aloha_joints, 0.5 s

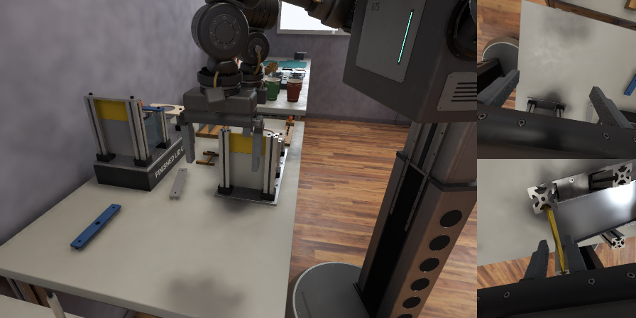R joints 106 5 -110 112 -67 9 34, 433 -40 1017, 0 0 -100, -32 -95 0, 26. L joints 117 27 -121 108 -65 17 60, 510 214 1067, 0 0 -100, 95 -32 0, 110. Torso joints 805. Base. Camera 519 652 1301, -8 -88 -47, -100 8 1
[2.036, 0.463, -2.113, 1.889, -1.139, 0.296, 1.047, 1.00, 1.858, 0.080, -1.920, 1.947, -1.165, 0.150, 0.599, 0.24, 0.805, 0.000, 0.000, 0.000]

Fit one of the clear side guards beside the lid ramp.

[2.035, 0.464, -2.113, 1.890, -1.139, 0.295, 1.047, 1.00, 1.905, 0.213, -1.938, 1.999, -1.173, 0.185, 0.663, 0.24, 0.806, 0.000, 0.000, 0.000]
